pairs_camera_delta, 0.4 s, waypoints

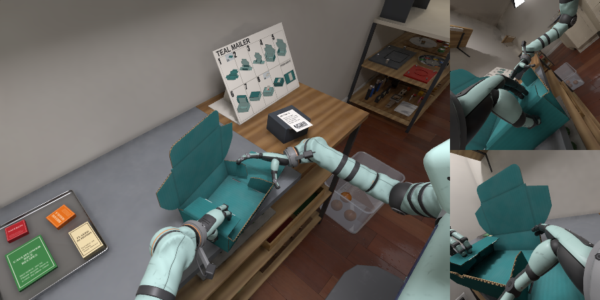R 93 82 871, -59 77 -24, -80 -52 30, 81, tips 14 -31 90, 18 110 90, 4 110 91. L -9 201 746, 21 45 87, -50 82 -30, 47, tips 12 -10 105, 17 -69 106, 3 -70 105. Base. Camera 1575, 0 -73 -68

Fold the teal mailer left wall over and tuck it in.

R: position x=+1 y=+2 z=+4 rotation rx=-0.2 ry=-0.6 rz=-0.9 thumb thumb_x=-1 thumb_y=+0 thumb_z=+0 index index_x=+0 index_y=+0 index_z=+0 middle middle_x=-1 middle_y=+0 middle_z=+0 | L: position x=+0 y=+0 z=+0 rotation rx=+0.0 ry=+0.0 rz=-0.1 grip=-2 thumb thumb_x=+1 thumb_y=-2 thumb_z=+0 index index_x=+0 index_y=+1 index_z=+0 middle middle_x=+0 middle_y=+0 middle_z=+0 | base forward=+0 left=+0 turn_left=+0.0
